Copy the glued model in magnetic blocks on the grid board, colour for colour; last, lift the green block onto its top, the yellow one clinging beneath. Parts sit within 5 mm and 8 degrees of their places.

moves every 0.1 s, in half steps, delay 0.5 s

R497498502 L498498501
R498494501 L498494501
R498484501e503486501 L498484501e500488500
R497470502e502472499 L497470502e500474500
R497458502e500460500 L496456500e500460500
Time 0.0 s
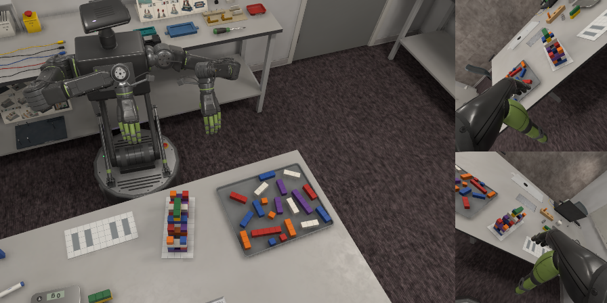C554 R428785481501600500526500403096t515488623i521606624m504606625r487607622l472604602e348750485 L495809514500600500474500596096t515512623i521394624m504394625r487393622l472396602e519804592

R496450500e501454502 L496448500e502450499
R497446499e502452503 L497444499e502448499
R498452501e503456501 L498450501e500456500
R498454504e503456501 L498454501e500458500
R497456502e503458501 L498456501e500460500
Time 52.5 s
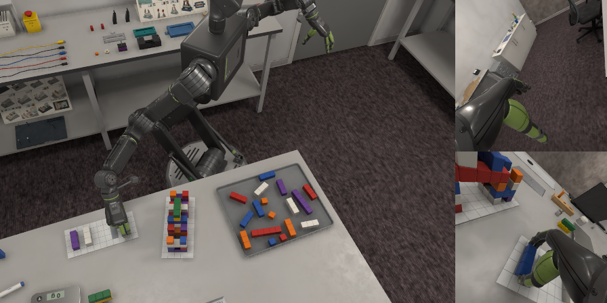C554 R417858414502600499535498406069t515504625i523588625m506588625r490543556l478542551e429804506 L617773605501600500409500541096t515512623i521394624m504394625r487393622l472396602e573769673

Rt500499500i500501500m500501500
Rt500498500i499503500m500502500
Rt500496500i500505500m500504500
Rt501495500i500507500m500507500r500499502l500499501
Rr500500504l501498505
Rt501499500r500497505l500499504
Rt500501500r500498506l501499506
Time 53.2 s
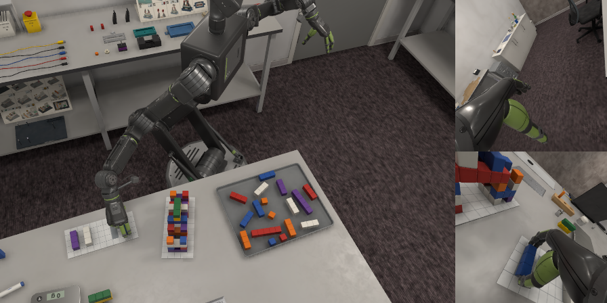C554 R417858414502600499535499406073t514502625i524589625m506589625r490543556l478542551e429805506 L617773605501600500409500542096t515512623i521394624m504394625r487393622l472396602e573769673

R500490500r500500504
R500478500r500501503l501499504
R502466499r500500502l500500502
R502456499
R514446503r500499501e492492510
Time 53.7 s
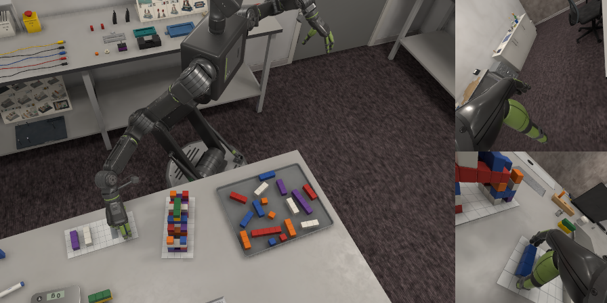C554 R417858414502600499535498406085t515497625i523596625m506596625r490541561l478540555e429805506 L617773605501600500409500541096t515512623i521394624m504394625r487393622l472396602e573769673

R531434509500498500500
R554424516500492500500m501500500
R574412520500486500500
R584406526500482500500
R585406527503478501500
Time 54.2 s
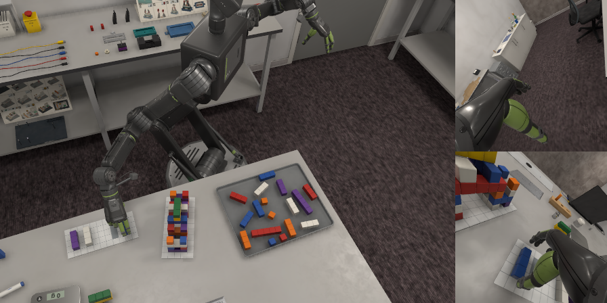C554 R417850414502600499535498406084t515498625i523596625m506596625r490541565l479539560e427803507 L617773605501600500409500542096t515512623i521394624m504394625r487393622l472396602e573769673

R587408526502476499500
R588410525502476499500
R601436530500476500500
R614468533500476500500
R624490537502476499500e515518482
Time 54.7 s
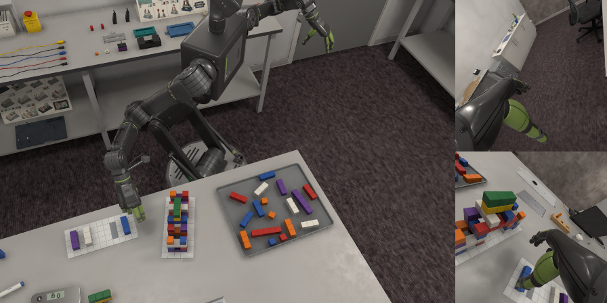C554 R434828419502600499545498411084t515498625i523596625m507596625r490540566l479539560e424799512 L617773605501600500409500541096t515512623i521394624m504394625r487393622l472396602e573769673

R624498537502476499500e516520473
R621516536500478500500
R614542536500478500500
R608558534499476498500
R605564534501476497500
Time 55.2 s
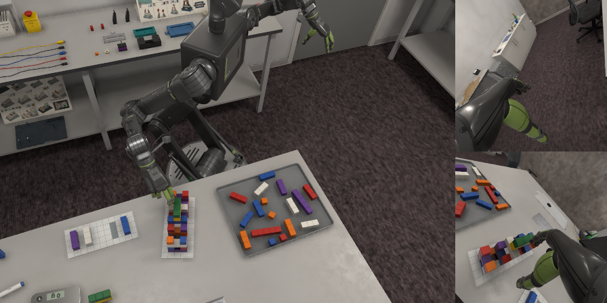C554 R461812428501600499564499423084t515498625i523596625m507596625r490540566l479539560e421795510 L617773605501600500409500541096t515512623i521394624m504394625r487393622l472396602e573769673

R604566532500476500500
R604568532500476500500
R602568531500478500500
R602568531499478498500
R599566531499482498500e559540492
